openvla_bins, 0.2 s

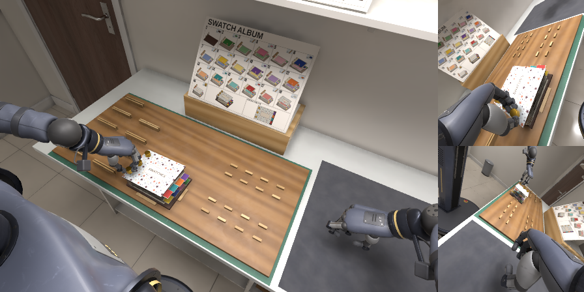R 327 244 641, -4 65 76, -88 -39 29, 17, tips 17 24 107, 17 69 107, 6 43 74, -10 40 66, -21 39 60. L -287 70 781, -3 65 76, -88 34 -33, 11, tips 15 -32 124, 24 -58 126, 6 -58 125, -10 -43 56, -22 -42 51. Base. Camera 748, 3 -65 -76

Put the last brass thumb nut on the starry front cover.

128 128 128 128 128 128 46 128 128 128 128 128 128 128 128 128 128 128 128 128 128 128 128 130 130 128 128 128 0 127 128 127 128 128 128 128 128 128 128 128 128 128 128 128 128 128 128
